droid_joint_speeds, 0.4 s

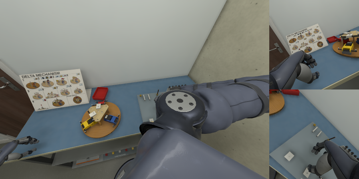R joints 77 137 -123 139 40 -43 59, 144 -468 96, -20 16 -97, 76 -59 -26, 42, tips 15 18 125, 24 75 125, 6 76 125, -10 40 66, -21 39 60. L joints 36 31 -31 73 90 -56 -39, 612 144 101, -1 -47 -88, -68 65 -34, 20, tips 15 -30 124, 21 -64 126, 4 -64 125, -12 -65 122, -27 -67 110. Torso joints 799. Base. Head -55 46. Camera 95 -66 662, 40 -58 -72, -82 -57 0

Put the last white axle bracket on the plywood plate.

[-0.16, 0.12, -0.12, 0.02, -0.43, -0.02, 0.90, 0.56, 0.000, 0.000, 0.000, 0.000, 0.000, 0.000, 0.000, 0.000, 0.000, 0.000, 0.000, 0.000, 0.000, 0.000, 0.000, 0.00, 0.00, 0.00, 0.01, 0.00, 0.00, 0.00, 0.80, 0.000, 0.000, 0.000, 0.000, 0.000, 0.000, 0.000, 0.000, 0.000, 0.000, 0.000, 0.000, 0.000, 0.000, 0.000, 0.000, 0.000, 0.000, 0.000, 0.00, 0.00]
